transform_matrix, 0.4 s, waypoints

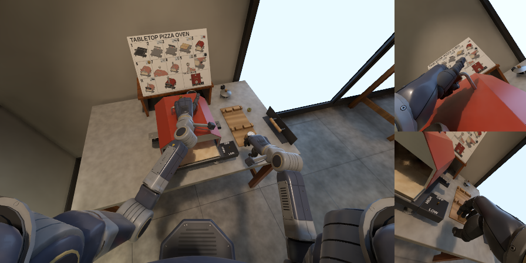R 464 -244 138, 20 3 -98, 96 17 21, 34, tips 15 22 124, 21 71 125, 4 71 125, -13 72 122, -27 74 109. L 643 43 242, 70 3 -71, -71 -10 -70, 0, tips 66 -95 79, 22 -38 67, 5 -38 58, -12 -37 57, -28 -40 70. Base. Head 0 53. Camera 109 -1 762, 59 0 -80, 0 -100 0
right matrix: -0.171 0.964 0.203 0.464 0.985 0.167 0.033 -0.244 -0.002 0.206 -0.979 0.138; gripper: 0.034; thumb: 0.015 0.022 0.124; index: 0.021 0.071 0.125; middle: 0.004 0.071 0.125; ring: -0.013 0.072 0.122; little: -0.027 0.074 0.109
left matrix: 0.090 -0.707 0.701 0.643 -0.995 -0.099 0.028 0.043 0.050 -0.700 -0.713 0.242; gripper: 0.000; thumb: 0.066 -0.095 0.079; index: 0.022 -0.038 0.067; middle: 0.005 -0.038 0.058; ring: -0.012 -0.037 0.057; little: -0.028 -0.040 0.070
base: 0.000 0.000 0.000
head: 0.001 0.932

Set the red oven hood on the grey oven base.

right matrix: -0.171 0.964 0.204 0.464 0.985 0.168 0.032 -0.244 -0.003 0.206 -0.979 0.138
left matrix: 0.103 -0.703 0.703 0.646 -0.992 -0.120 0.025 0.043 0.067 -0.700 -0.711 0.241; thumb: 0.064 -0.096 0.079; index: 0.022 -0.038 0.065; middle: 0.005 -0.040 0.055; ring: -0.012 -0.038 0.056; little: -0.028 -0.040 0.069
head: 0.003 0.931
